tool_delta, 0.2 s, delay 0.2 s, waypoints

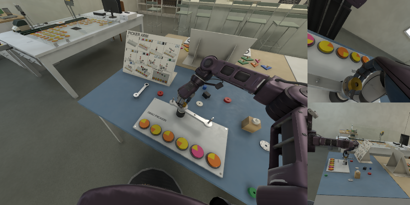R 151 405 322, 0 100 -1, -87 0 -48, 23, tips 13 22 104, 20 57 105, 5 57 105, -8 34 54, -18 33 48. Base. Camera 512, 0 78 63, 100 0 0

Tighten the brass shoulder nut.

R500500500501500577485t501513496i499493498m500494498r500500497l501501498 B499500500
